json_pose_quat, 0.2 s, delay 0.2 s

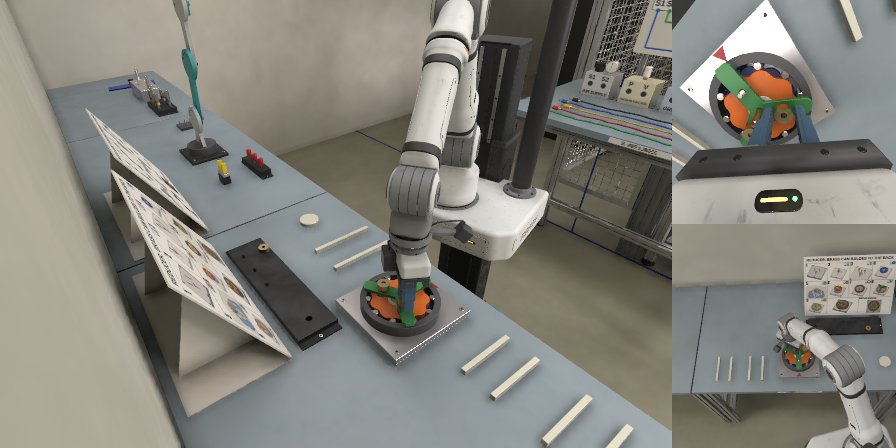R 551 162 78, 1 0 -100, 72 70 1, 29. Camera 1033 436 619, -61 -55 -56, -65 76 -4
{"arm": {"position": [0.551, 0.162, 0.078], "rotation": [0.003, 0.390, 0.921, 0.002], "gripper": 0.029}}

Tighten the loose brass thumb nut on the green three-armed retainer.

{"arm": {"position": [0.551, 0.161, 0.078], "rotation": [0.004, -0.052, 0.999, -0.001]}}
